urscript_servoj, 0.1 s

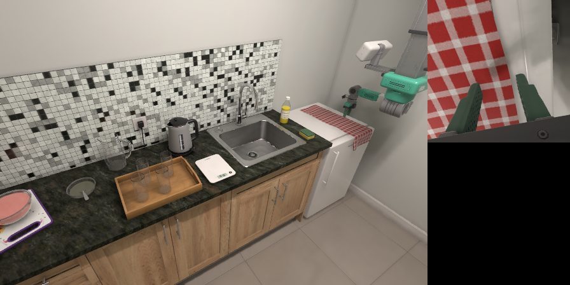R joints 83 72 -89 90 72 -91 5, 424 -323 889, 0 1 -100, 3 -100 -1, 44. Torso joints 154. Base. Camera -566 1566 1837, 72 -41 -57, -50 -87 -1
servoj([1.4502, 1.2561, -1.5546, 1.5792, 1.2642, -1.5897, 0.0894])
rq_move(153)
set_torso([0.154])
set_base([0.000, 0.000, 0.0000])

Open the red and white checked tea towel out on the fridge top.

servoj([1.4438, 1.2265, -1.5738, 1.5534, 1.2315, -1.5583, 0.0775])
